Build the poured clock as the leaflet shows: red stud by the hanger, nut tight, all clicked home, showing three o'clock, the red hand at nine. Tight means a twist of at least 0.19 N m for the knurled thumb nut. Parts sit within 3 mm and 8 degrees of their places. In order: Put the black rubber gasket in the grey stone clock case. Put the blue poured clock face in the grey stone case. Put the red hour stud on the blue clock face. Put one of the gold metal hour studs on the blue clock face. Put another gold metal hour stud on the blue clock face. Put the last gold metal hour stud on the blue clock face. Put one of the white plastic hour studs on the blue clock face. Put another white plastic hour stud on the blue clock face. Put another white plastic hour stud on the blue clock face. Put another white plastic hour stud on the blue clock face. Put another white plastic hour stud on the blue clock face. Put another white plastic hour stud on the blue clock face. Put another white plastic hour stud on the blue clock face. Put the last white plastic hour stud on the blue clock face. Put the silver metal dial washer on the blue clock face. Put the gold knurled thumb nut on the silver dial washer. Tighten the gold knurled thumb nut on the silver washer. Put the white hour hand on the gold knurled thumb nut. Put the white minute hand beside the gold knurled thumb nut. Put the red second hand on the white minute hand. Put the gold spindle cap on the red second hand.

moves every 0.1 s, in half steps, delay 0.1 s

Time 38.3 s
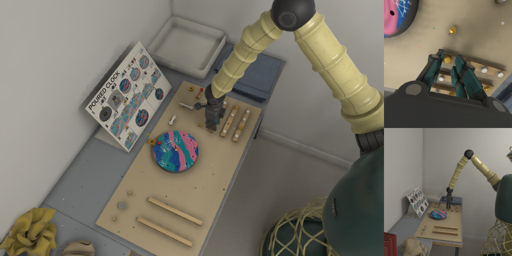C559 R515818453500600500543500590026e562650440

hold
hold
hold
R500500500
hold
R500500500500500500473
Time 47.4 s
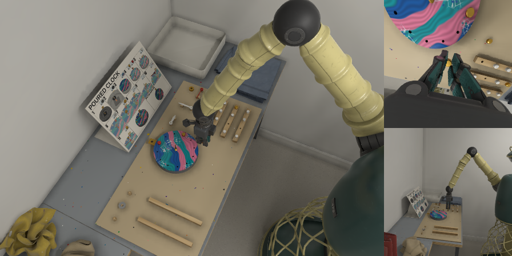C559 R495805420501600500543500590012e558643416

R401500441
R399500441
R401500441
R413502447e464538470
R426502456e469534476
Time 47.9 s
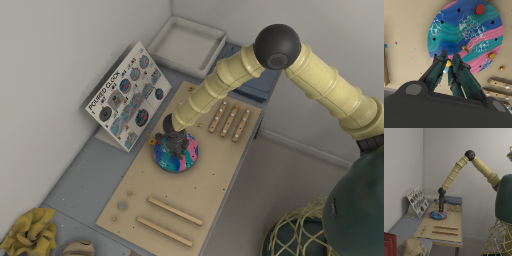C559 R472805406501600500543500590012e547653405

R449510471e475530483
R471518482e479526489
R488524493e484520497
R498522498e490516499
R502512500e496508500
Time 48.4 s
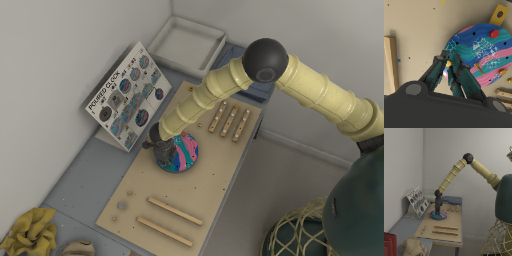C559 R464810402500600500543500590012e541659403

Re498502500
hold
hold
R502508500
R502516502
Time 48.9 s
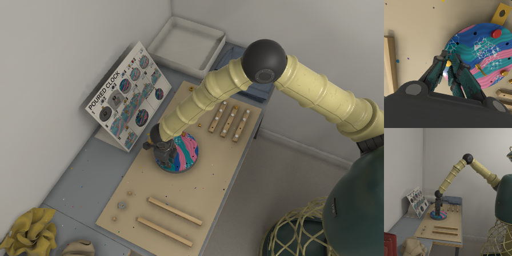C559 R465811402500600500543500590012e541659403

R502524500
R500526500
R500520500
R500512500
R500508500
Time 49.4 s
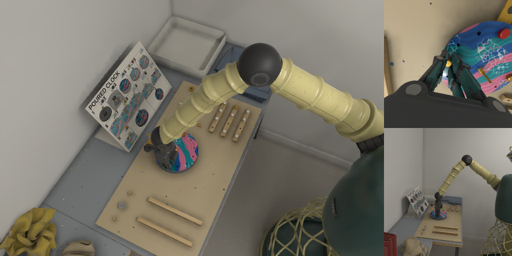C559 R465815402500600500543500590012e539663403

hold
hold
R500508500500500500514
hold
hold
hold
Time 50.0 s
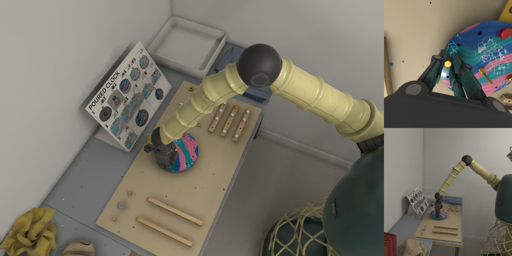C559 R465816402500600500543500590026e539663403

R500494500
R500480500
R500456500
R502434500
R510432507
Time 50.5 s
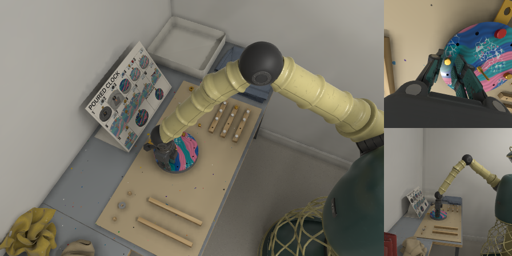C559 R465808402500600500543500590026e542657403

R523450521
R540472542
R561488561
R574496572
R580498574e539472556
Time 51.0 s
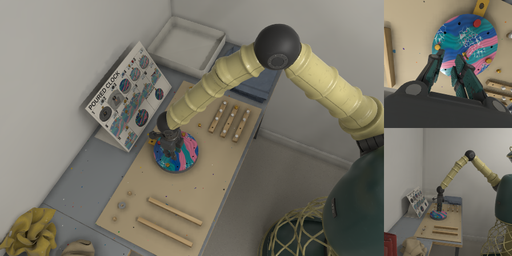C559 R477800415499600500543501590026e552648411

R580498576e541474556
R580500576e541476556
R580500576e541478554
R578498576e543480552
R578498576e545482550
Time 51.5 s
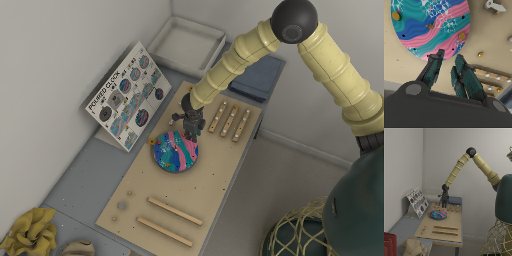C559 R499800435499600500543501590026e564641427

R580498576e547484551
R580500576e547486551
R580498576e547488551
R578498576e549488551
R578498576e551490551
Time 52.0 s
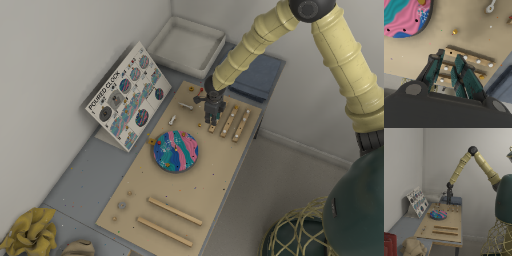C559 R518800454499600500543501590026e578637442

R580500576
R580500576
R572502572
R563508561
R548528547
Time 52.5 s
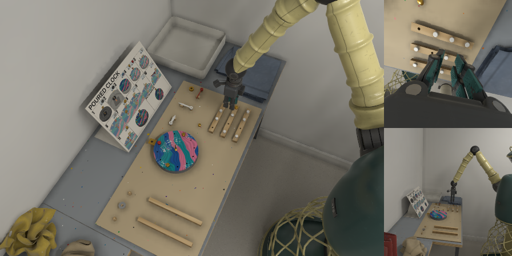C559 R541801476499600499543501590026e592636455

R530554530
R515570515
R506570504
R500554500
R500534498
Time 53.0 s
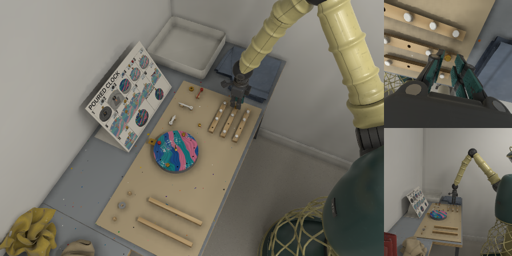C559 R545817480500600500543500590026e584647462

R500516498
R500506498
hold
hold
hold
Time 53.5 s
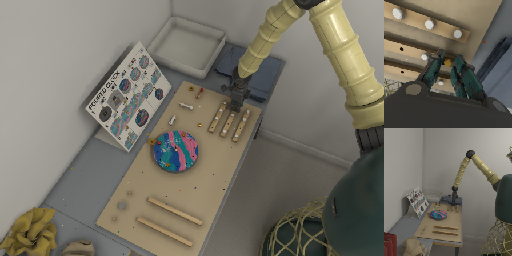C559 R545820480500600500543500590026e582649462

hold
R500498498500500500473
hold
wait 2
R500498500
R500484500
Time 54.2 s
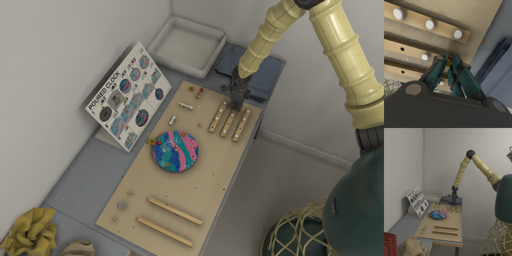C559 R545820480500600500543500590012e582648462

R500468500
R500446496
R496436492
R483444475
R468464458e500478468
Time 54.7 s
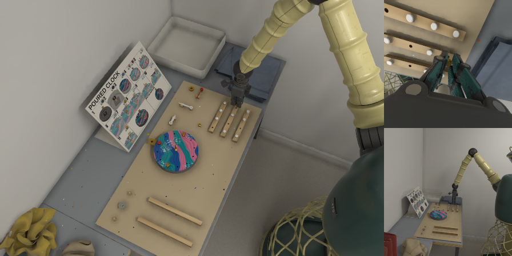C559 R544807478500600500543500590012e589639457

R449482439
R438494425
R436500417
R436500415
R434498416
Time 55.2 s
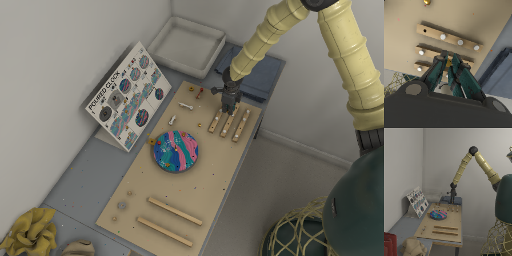C559 R528805458500600501543499590012e577638443

R434500416
R434502416
R434500416
R436500417
R436500417
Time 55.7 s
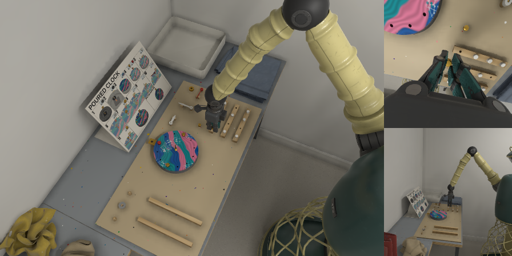C559 R510805436500600500543500590012e565640426

R434500416e465514448
R436500421e466514452
R447500433500500500500e472512456
R459502446
R472514464
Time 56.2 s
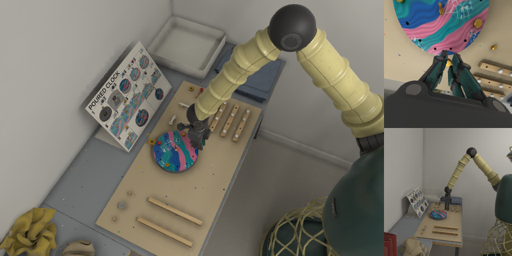C559 R496805418501600501543499590012e556644412

R485528481
R492530492
R498522498
hold
R502502500
